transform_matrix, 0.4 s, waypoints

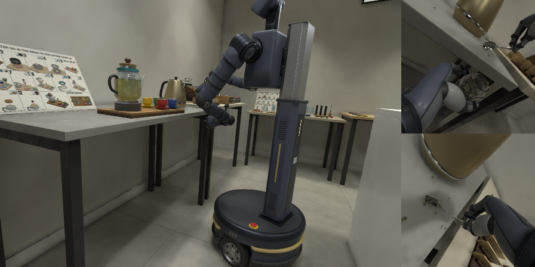R 656 -124 867, 15 -30 -94, 85 53 -3, 0, tips 14 42 125, 23 53 125, 5 54 125, -10 43 56, -22 42 51. L 492 -85 720, 67 -70 -26, -72 -69 0, 56, tips 15 -11 125, 24 -82 125, 7 -83 126, -10 -43 56, -22 -41 51. Base. Camera -559 1161 931, 67 -72 -19, -72 -69 7
right matrix: -0.513 0.846 0.150 0.656 0.793 0.533 -0.295 -0.124 -0.329 -0.033 -0.944 0.867; gripper: 0.000; thumb: 0.014 0.042 0.125; index: 0.023 0.053 0.125; middle: 0.005 0.054 0.125; ring: -0.010 0.043 0.056; little: -0.022 0.042 0.051
left matrix: 0.180 -0.722 0.668 0.492 -0.182 -0.692 -0.699 -0.085 0.967 0.004 -0.256 0.720; gripper: 0.056; thumb: 0.015 -0.011 0.125; index: 0.024 -0.082 0.125; middle: 0.007 -0.083 0.126; ring: -0.010 -0.043 0.056; little: -0.022 -0.041 0.051
base: 0.000 0.000 0.000

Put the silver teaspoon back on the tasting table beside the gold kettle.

right matrix: -0.473 0.872 0.123 0.636 0.821 0.488 -0.298 -0.135 -0.320 -0.040 -0.947 0.864; thumb: 0.017 0.057 0.119; index: 0.021 0.045 0.121; middle: 0.005 0.048 0.122; little: -0.021 0.042 0.051
left matrix: 0.180 -0.722 0.668 0.491 -0.182 -0.692 -0.699 -0.084 0.967 0.005 -0.256 0.721; gripper: 0.041; thumb: 0.018 -0.036 0.121; index: 0.022 -0.070 0.124; middle: 0.006 -0.069 0.123; ring: -0.011 -0.042 0.056
